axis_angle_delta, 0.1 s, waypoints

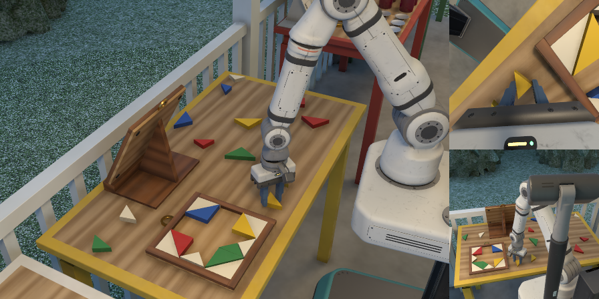R 390 137 22, 0 0 -100, 70 71 0, 33. Base. Camera 142 1140 960, 29 -75 -60, -94 -35 -1

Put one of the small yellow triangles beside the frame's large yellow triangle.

position: 0.0 0.0 -0.1; rotation: -0.17 0.47 0.87 0.6; gripper: 2.9
base: 0.0 0.0 0.0
